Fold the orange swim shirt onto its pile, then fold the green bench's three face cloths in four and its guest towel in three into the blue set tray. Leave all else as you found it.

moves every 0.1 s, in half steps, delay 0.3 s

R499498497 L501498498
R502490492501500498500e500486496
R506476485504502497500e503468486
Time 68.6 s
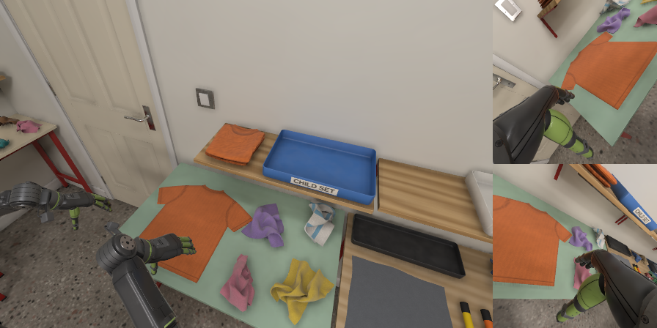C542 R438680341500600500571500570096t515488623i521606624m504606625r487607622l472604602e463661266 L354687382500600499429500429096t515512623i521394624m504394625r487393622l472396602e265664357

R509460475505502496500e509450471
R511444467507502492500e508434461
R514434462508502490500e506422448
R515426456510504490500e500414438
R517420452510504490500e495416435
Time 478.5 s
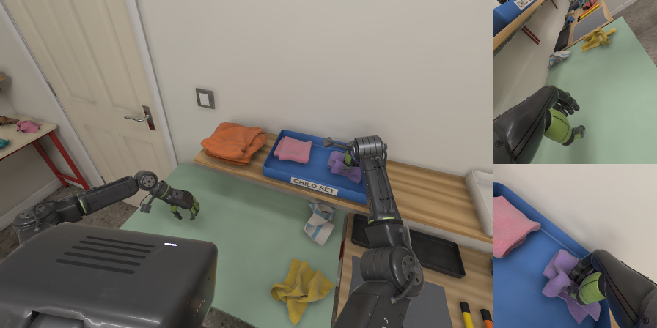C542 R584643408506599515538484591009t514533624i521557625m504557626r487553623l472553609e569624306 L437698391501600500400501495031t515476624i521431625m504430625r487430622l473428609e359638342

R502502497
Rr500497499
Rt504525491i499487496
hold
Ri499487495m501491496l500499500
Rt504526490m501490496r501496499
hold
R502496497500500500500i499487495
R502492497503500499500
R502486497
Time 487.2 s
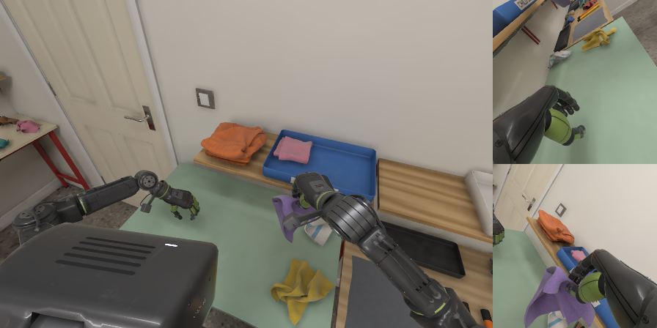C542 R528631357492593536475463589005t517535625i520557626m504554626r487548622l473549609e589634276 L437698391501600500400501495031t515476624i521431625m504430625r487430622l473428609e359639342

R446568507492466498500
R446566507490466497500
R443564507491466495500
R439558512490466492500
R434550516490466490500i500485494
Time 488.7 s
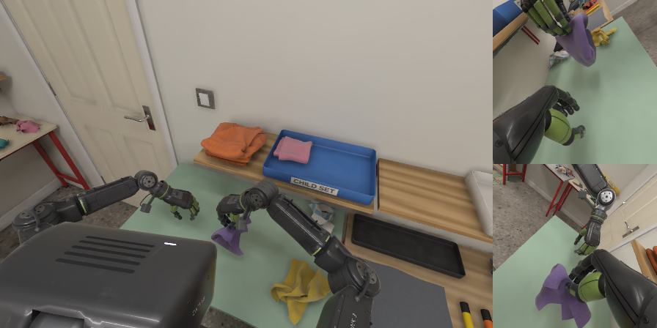C542 R479676369499600500408499539003t520537624i520556626m504553626r487548622l473549609e556646311 L437698391501600500400501495031t515476624i521431625m504430625r487430622l473428609e359638342

R502498497502500501500
hold
hold
R501496498
hold
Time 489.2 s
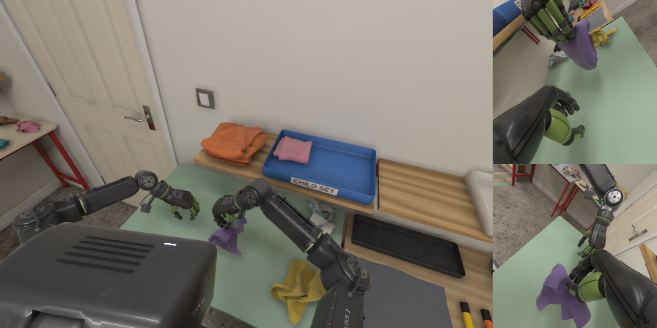C542 R478677369500600500407500538003t520537624i520556626m504553626r487548622l473549609e554647312 L437698391501600500400501495031t515476624i521431625m504430625r487430622l473428609e359638342

hold
hold
hold
hold
hold
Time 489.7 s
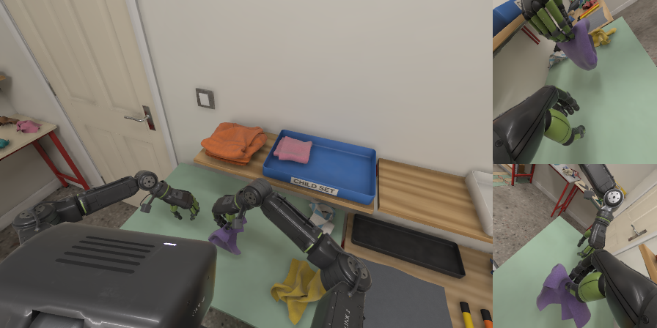C542 R478677369500600500407500538003t520537624i520556626m504553626r487548622l473549609e554647312 L437698391501600500400501495031t515476624i521431625m504430625r487430622l473428609e359638342

hold
hold
hold
hold
hold
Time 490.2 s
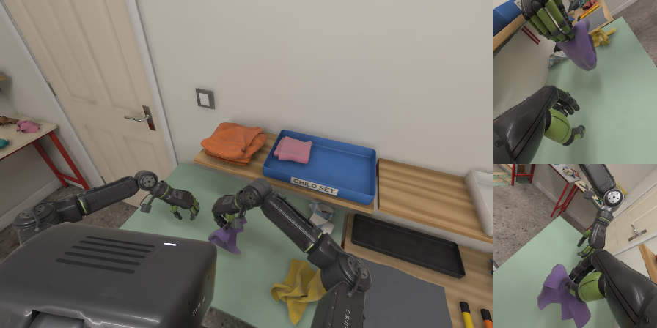C542 R478677369500600500407500538003t520537624i520556626m504553626r487548622l473549609e554647312 L437698391501600500400501495031t515476624i521431625m504430625r487430622l473428609e359638342

hold
hold
hold
hold
hold
